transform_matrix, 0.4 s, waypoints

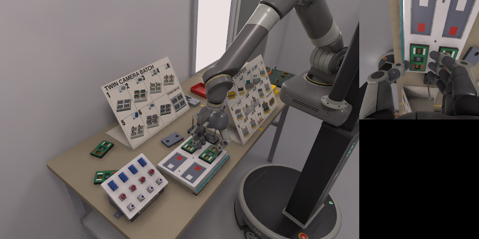R 188 553 93, 0 0 -100, 97 25 0, 46, tips 0 -36 176, 30 34 178, 0 34 178, -30 34 178. Base. Camera -289 1115 739, 62 -52 -59, -64 -77 0
matrix: -0.248 0.969 0.004 0.188 0.969 0.248 0.000 0.553 -0.001 0.004 -1.000 0.093; gripper: 0.046; thumb: 0.000 -0.036 0.176; index: 0.030 0.034 0.178; middle: 0.000 0.034 0.178; ring: -0.030 0.034 0.178
base: 0.000 0.000 0.000

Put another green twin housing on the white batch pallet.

matrix: -0.587 0.810 0.008 0.163 0.810 0.587 -0.001 0.581 -0.005 0.006 -1.000 0.196; gripper: 0.047
